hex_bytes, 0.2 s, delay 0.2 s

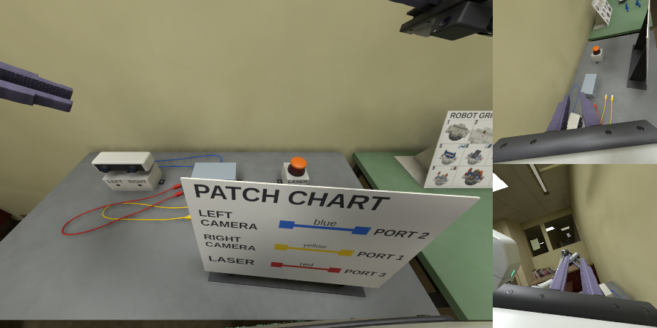R 121 -30 281, -98 -16 7, -1 46 89, 26. L -357 139 314, 57 66 49, 41 30 -86, 26. Base. Head -4 46. Camera 555, 0 72 70, 100 0 0

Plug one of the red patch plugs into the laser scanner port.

8258CB99779986F9AFCC66D87159107CC6E680ECC2800800800800800
